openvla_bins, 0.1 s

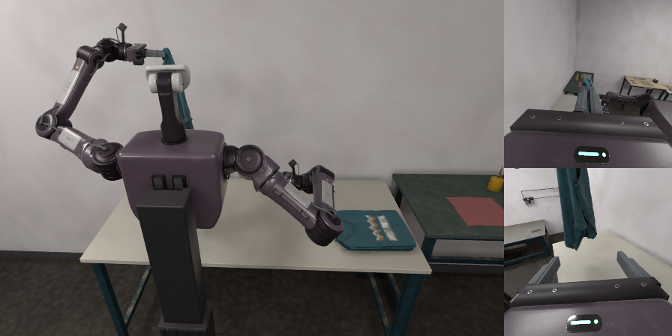R 51 59 1408, -87 -1 49, 44 -46 77, 110. L -342 -437 1262, 100 4 5, 2 50 -87, 3. Base. Camera 1123, -3 -87 -50

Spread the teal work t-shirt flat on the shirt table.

128 128 128 128 128 128 255 128 128 128 128 128 128 1 128 128 128
